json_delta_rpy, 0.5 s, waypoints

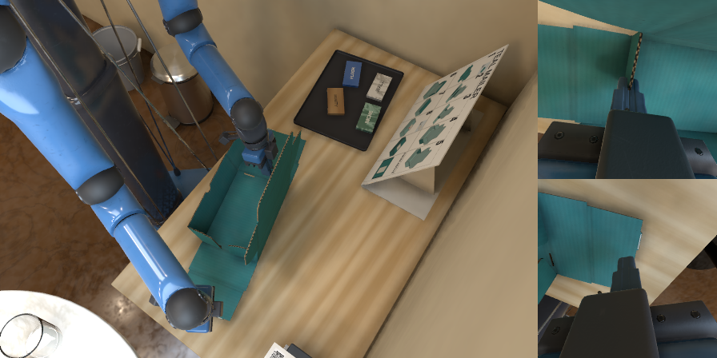R 406 -341 872, -8 19 -98, 39 -90 -21, 0. L 362 56 856, 21 -5 -98, 5 -100 6, 2. Base. Camera 667 -453 1912, -24 41 -88, 90 44 -4

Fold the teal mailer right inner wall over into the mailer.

{"right": {"position": {"x": 9.7, "y": -25.6, "z": -11.5}, "rotation": {"roll": -0.9, "pitch": 5.2, "yaw": -15.8}}, "left": {"position": {"x": -2.0, "y": 1.3, "z": -6.3}, "rotation": {"roll": -1.8, "pitch": 1.4, "yaw": 0.5}, "grip": 0.00}, "base": {"forward": 0.0, "left": 0.1, "turn_left": 0.0}}
